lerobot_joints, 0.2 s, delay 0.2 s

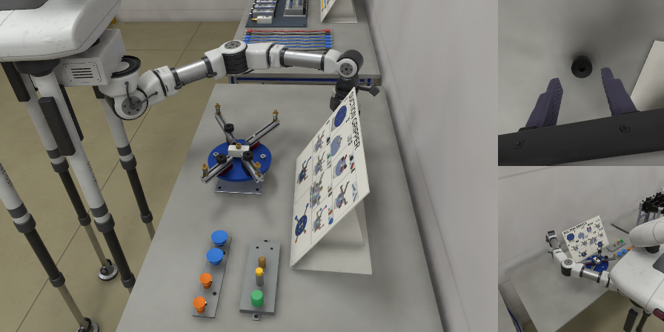R joints -32 97 91 58 84 93 139, 900 38 64, 0 0 -100, 27 -96 0, 48. Torso joints 593. Base. Camera 661 -1060 820, -5 77 -63, 100 2 -5
{"j1.pos": -32.3, "j2.pos": 96.6, "j3.pos": 90.5, "j4.pos": 57.9, "j5.pos": 84.2, "j6.pos": 93.1, "j7.pos": 138.6, "grip.pos": 44, "t1.pos": 593.1, "forward.pos": 0.0, "left.pos": 0.0, "turn_left.pos": 0.0}

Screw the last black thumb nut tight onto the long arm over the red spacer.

{"j1.pos": -32.1, "j2.pos": 94.3, "j3.pos": 91.8, "j4.pos": 57.9, "j5.pos": 85.4, "j6.pos": 90.9, "j7.pos": 138.4, "grip.pos": 40, "t1.pos": 593.1, "forward.pos": 0.1, "left.pos": 0.1, "turn_left.pos": 0.0}
